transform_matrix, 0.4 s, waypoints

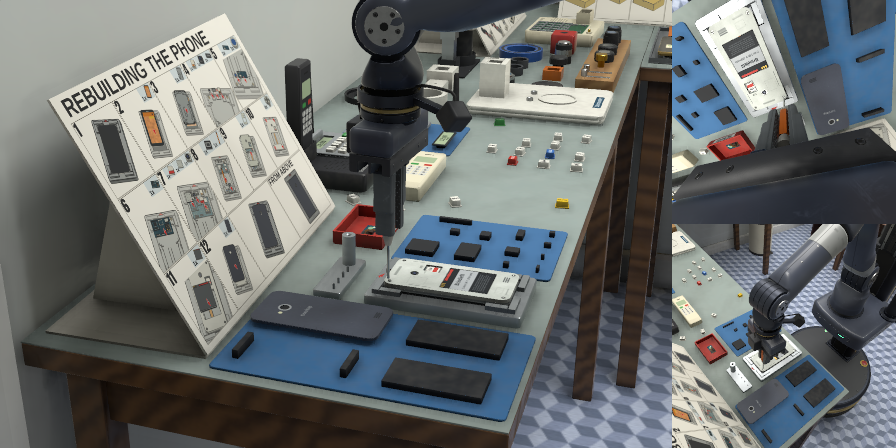R 558 60 95, 0 0 -100, 9 100 0, 14. Base. Camera 253 1055 537, 32 -86 -39, -94 -34 -2
matrix: -0.996 0.093 0.002 0.558 0.093 0.996 -0.001 0.060 -0.002 -0.001 -1.000 0.095; gripper: 0.014
base: 0.000 0.000 0.000

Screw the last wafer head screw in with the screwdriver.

matrix: -0.957 0.291 0.001 0.557 0.291 0.957 -0.002 0.060 -0.002 -0.002 -1.000 0.090; gripper: 0.000
